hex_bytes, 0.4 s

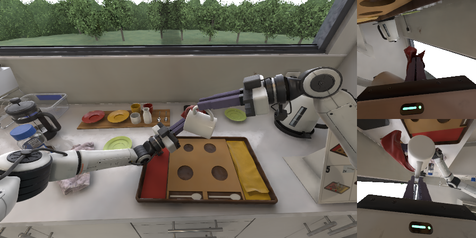R 76 236 365, -85 41 32, -35 0 -94, 14. L 59 371 470, 78 -27 56, -59 -2 81, 2. Base. Head -3 39. Camera 529, 0 63 78, 100 0 0

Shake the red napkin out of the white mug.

800800800800800800FF87788278438017DD7F4FFF800800800800800
